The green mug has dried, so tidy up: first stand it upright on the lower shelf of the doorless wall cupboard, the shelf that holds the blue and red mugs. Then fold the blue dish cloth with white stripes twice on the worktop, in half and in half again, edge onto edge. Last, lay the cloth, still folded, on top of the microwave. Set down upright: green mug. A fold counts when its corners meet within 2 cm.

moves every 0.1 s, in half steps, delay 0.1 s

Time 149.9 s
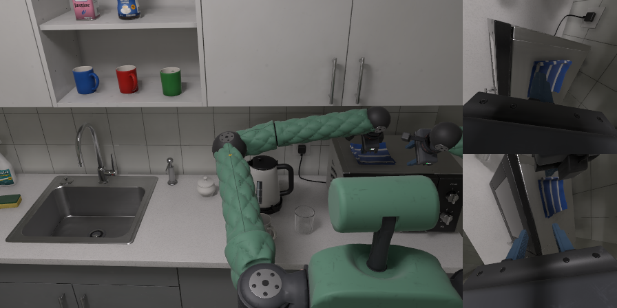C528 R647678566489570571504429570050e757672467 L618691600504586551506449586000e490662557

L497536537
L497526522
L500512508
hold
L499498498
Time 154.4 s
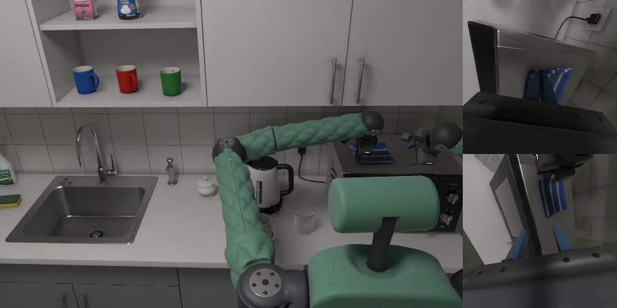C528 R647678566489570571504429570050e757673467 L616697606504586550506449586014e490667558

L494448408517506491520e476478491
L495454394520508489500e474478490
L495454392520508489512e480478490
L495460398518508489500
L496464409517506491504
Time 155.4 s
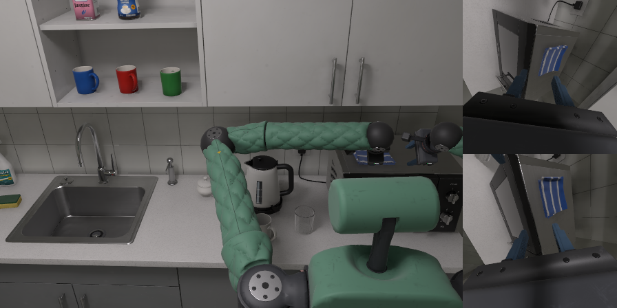C528 R647678566489570571504429570050e757673467 L615678568520569569505429570050e481655554

hold
hold
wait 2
L499498496
hold
hold
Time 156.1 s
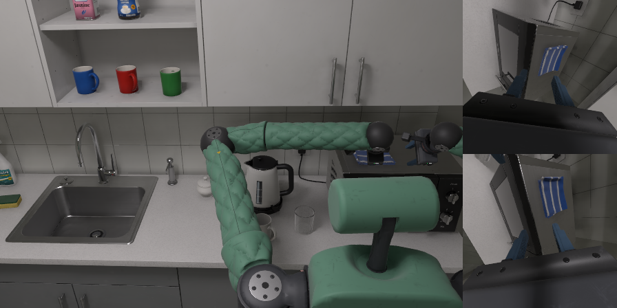C528 R647678566489570571504429570050e757673467 L615678568520570569504429570050e481655554

hold
L497496497
hold
hold
hold
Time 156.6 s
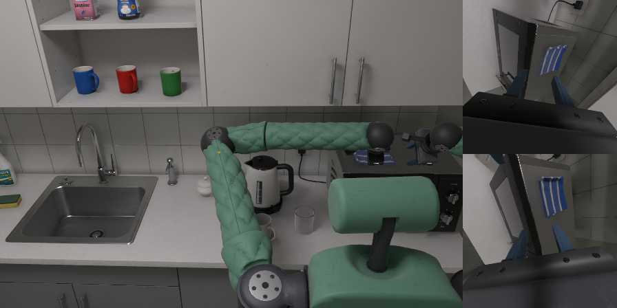C528 R647678566489570571504429570050e757673467 L615678568520570569504429570050e481655554

hold
hold
hold
hold
hold
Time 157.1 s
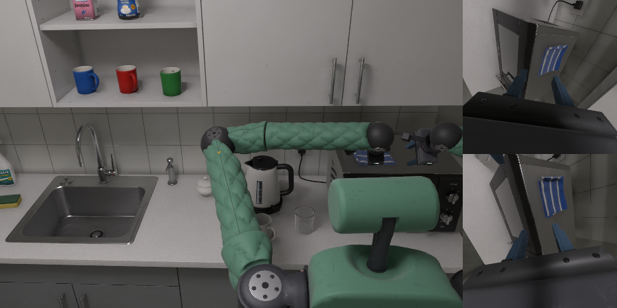C528 R647678566489570571504429570050e757673467 L615678568520570569505429570050e481655554

done
